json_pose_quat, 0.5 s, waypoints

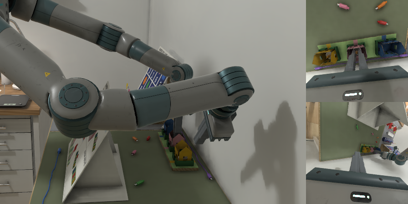R 691 -318 1021, -5 65 -76, -5 75 65, 0. L 729 86 854, 0 0 -100, 3 100 0, 11. Base. Camera 393 -1230 1412, 17 94 -29, 99 -16 5
{"right": {"position": [0.691, -0.318, 1.021], "rotation": [0.012, 0.033, -0.937, -0.349], "gripper": 0.000}, "left": {"position": [0.729, 0.086, 0.854], "rotation": [0.000, -0.013, -1.000, 0.002], "gripper": 0.011}, "base": [0.000, 0.000, 0.000]}

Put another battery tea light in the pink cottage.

{"left": {"position": [0.730, 0.085, 0.848], "rotation": [-0.001, -0.013, -1.000, 0.001], "gripper": 0.009}}
